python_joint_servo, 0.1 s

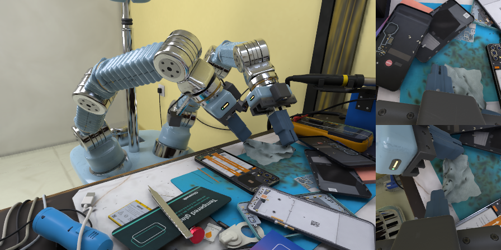R joints -3 45 32 39 -9 81 -53, 662 -38 808, 20 63 -75, 96 -29 1, 0. L joints -20 39 11 57 -41 52 24, 725 36 802, 69 -12 -71, -17 -98 0, 2. Torso joints 203. Camera 1040 -453 1031, -76 54 -35, 57 82 2
right.servo_j([-0.054, 0.793, 0.552, 0.672, -0.150, 1.414, -0.928])
right.gripper.move(0.000)
left.servo_j([-0.350, 0.677, 0.183, 0.993, -0.715, 0.914, 0.420])
left.gripper.move(0.002)
torso.move(0.203)

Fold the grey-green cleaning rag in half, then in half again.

left.gripper.move(0.000)
